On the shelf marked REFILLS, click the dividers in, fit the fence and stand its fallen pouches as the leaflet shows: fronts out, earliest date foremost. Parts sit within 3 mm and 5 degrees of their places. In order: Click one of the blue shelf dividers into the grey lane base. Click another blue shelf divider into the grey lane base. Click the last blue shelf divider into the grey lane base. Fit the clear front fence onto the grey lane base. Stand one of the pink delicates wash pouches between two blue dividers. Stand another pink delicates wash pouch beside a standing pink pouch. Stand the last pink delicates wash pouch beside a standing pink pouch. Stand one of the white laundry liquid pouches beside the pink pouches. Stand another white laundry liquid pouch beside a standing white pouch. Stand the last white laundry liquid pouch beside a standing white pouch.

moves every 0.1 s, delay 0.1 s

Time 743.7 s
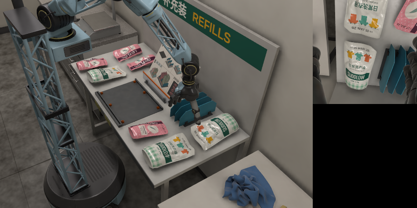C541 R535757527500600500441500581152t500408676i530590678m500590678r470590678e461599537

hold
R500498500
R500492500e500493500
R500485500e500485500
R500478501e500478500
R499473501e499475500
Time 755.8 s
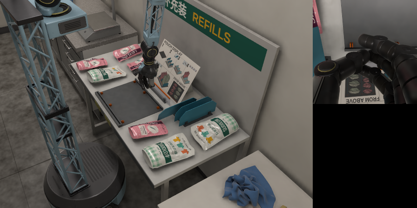C541 R484779611495599510450489586000t500498673i530497673m500512679r470497673e493595596

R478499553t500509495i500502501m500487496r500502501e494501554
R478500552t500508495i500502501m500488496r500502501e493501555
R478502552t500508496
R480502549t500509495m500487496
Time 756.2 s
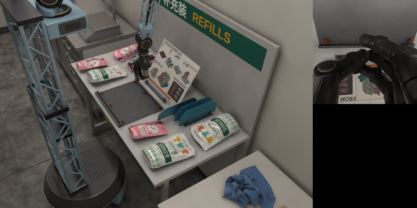C541 R475779632494599510450489586000t500497674i530499674m500512679r470499674e491595619

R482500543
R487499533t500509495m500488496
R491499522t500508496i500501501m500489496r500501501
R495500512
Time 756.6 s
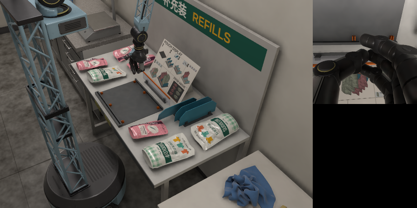C541 R468780650494599510450489586000t500496674i530500675m500511679r470500675e487596638

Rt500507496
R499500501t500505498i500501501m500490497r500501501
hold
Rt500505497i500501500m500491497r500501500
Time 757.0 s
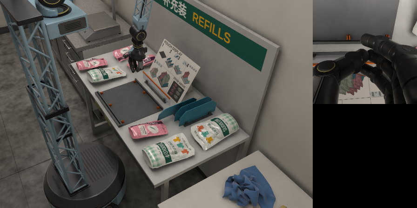C541 R467780653494599510450489586000t500495675i530502676m500511679r470501676e485596641

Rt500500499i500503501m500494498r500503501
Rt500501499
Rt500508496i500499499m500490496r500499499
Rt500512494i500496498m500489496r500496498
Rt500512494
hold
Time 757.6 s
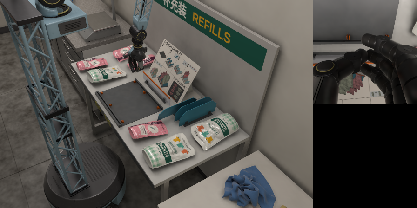C541 R467779653494599510450488586000t500494674i530502676m500510679r470502676e486596641

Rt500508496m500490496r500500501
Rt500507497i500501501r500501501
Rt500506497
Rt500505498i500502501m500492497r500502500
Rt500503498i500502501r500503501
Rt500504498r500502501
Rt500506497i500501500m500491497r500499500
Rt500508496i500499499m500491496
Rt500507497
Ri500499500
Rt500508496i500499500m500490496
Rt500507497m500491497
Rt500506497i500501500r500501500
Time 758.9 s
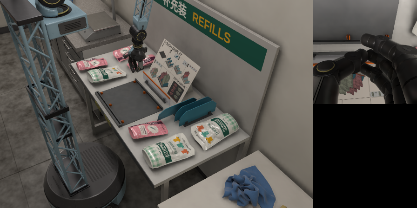C541 R467780653494599510450488586000t500494675i530502676m500510679r470502676e486596641

Rt500505498
Rm500491497
Rt500507497i500499500m500491496r500499500
Rt500506497i500500501r500499500
R501500499t500505497i500501500m500492497r500501500
R503500496t500499499i500506501m500497498r500506501
R508501490t500489501i500514502m500506499r500514502
R515501480t500483502i500518502m500510499r500518502
R522500470t500485501m500510499r500514501
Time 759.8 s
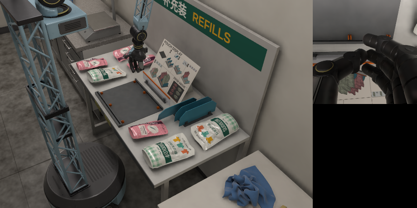C541 R468780652494599510450488586000t500492675i530508677m500511679r470507677e486596639

R528501461m500507500
R532502456
R534502454t500498500
R536501454499500500500
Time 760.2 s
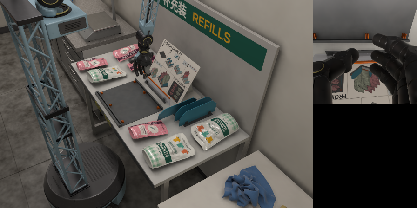C541 R478780637494599510450488586021t500477676i530521678m500521678r470521678e491596622

R535501454
R535502455
R537503456
R540505458
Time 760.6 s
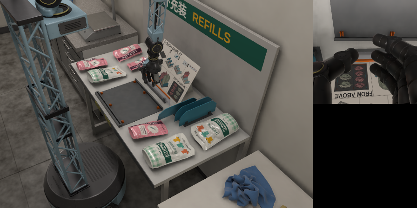C541 R492781618494599509450489586022t500477676i530521678m500521678r470521678e493596601

R542508462
R543511466499500499500e501516467
R545511470e501519474
R547511474
